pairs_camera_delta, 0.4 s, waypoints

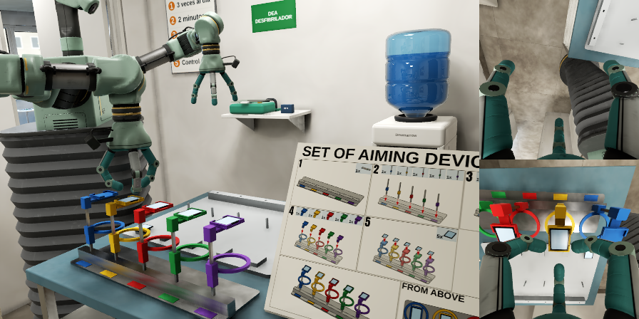R -229 65 907, 3 99 17, -41 -14 90, 42, tips 0 -30 133, 25 14 133, -25 15 133. L -85 -202 1425, 6 98 21, 6 21 -98, 142, tips 0 82 147, 71 -41 147, -71 -41 147. Base. Camera 407, -6 -98 -21

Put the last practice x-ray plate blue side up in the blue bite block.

R: position x=-1 y=-14 z=-3 grip=-1 thumb thumb_x=+0 thumb_y=+1 thumb_z=+0 index index_x=+0 index_y=+0 index_z=+0 middle middle_x=+0 middle_y=+0 middle_z=+0 | L: position x=+0 y=+0 z=+0 | base forward=+0 left=+0 turn_left=+0.0
